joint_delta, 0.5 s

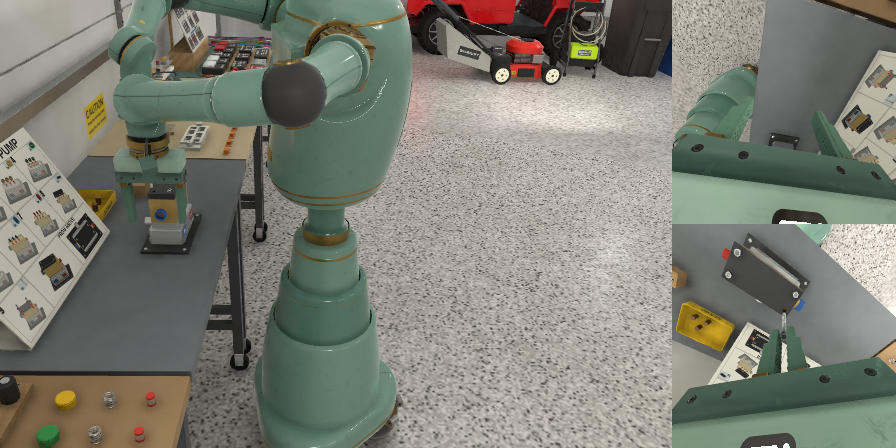R joints 108 -3 -111 82 -96 85 -161, 422 66 1094, -1 0 -100, -57 82 0, 9. L joints 107 67 -113 116 -118 93 -82, 398 328 1070, 0 0 -100, 98 -21 0, 77. Torso joints 436. Base. Camera 331 1276 1567, -24 -84 -49, -97 25 4

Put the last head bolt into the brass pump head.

R494502497508495491511491 B500500500
